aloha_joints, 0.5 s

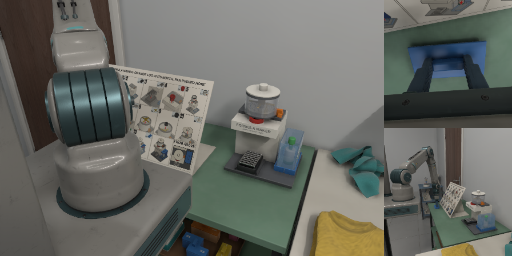R joints -47 53 -2 116 10 11 42, 365 305 23, 0 0 -100, -10 -99 0, 44. Torso joints 614. Base. Camera -263 -343 582, 79 40 -47, 45 -89 0
[-0.823, 0.927, -0.044, 2.021, 0.178, 0.194, 0.725, 0.40, 0.614, 0.000, 0.000, 0.000]

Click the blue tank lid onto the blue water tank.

[-0.817, 0.778, -0.063, 2.085, 0.154, 0.290, 0.701, 0.32, 0.615, 0.000, 0.000, 0.000]
